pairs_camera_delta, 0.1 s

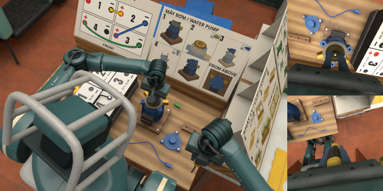R 178 204 864, -3 52 85, 88 41 -22, 29. L 44 15 1157, -3 52 85, -88 -42 22, 19. Base. Camera 1163, 3 -52 -85

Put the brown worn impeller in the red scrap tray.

R: position x=+0 y=+0 z=+0 grip=-29 | L: position x=+1 y=-3 z=-4 grip=-18
